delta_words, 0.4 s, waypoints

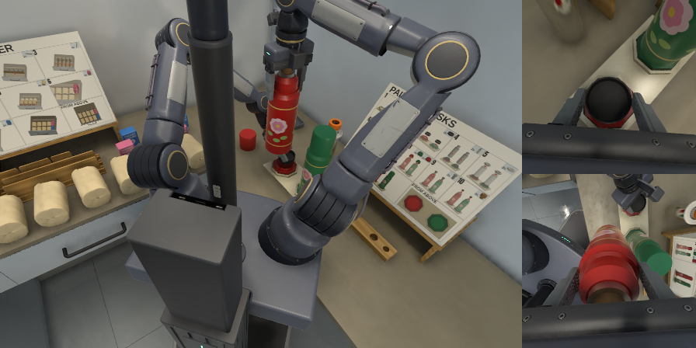R 78 385 655, 1 100 0, 86 0 51, 78. L 129 723 789, 51 85 -15, -29 0 -96, 63. Base. Camera 819, 3 73 68, 100 -4 0

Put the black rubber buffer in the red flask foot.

R right 0 close 12 L left 3 down 15 near 3 cw 1 close 11 B500500500
